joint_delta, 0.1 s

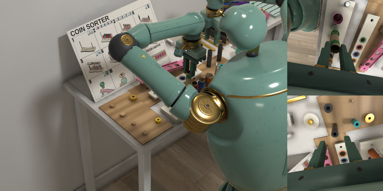R joints 122 48 -92 110 -116 117 113, 498 -215 140, 0 0 -100, -100 0 0, 40. L joints 134 21 -92 121 148 -101 40, 371 39 169, 0 0 -100, 100 1 0, 20. Torso joints 184. Base. Camera -605 1068 1241, 59 -49 -64, -64 -77 0

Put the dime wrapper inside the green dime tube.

L495501497504491504501499 B500500500
